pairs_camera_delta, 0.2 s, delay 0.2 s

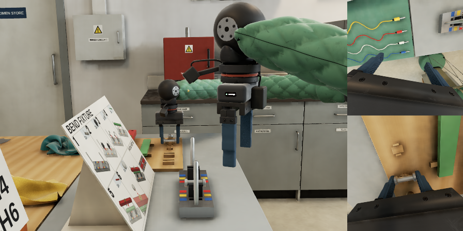R -15 103 1472, 2 98 20, -100 2 2, 53. L 115 60 638, 2 98 20, 40 -19 90, 110. Camera 420, -2 -98 -20

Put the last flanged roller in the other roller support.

R: position x=-1 y=-29 z=-8 grip=-10 | L: position x=+0 y=+0 z=+0
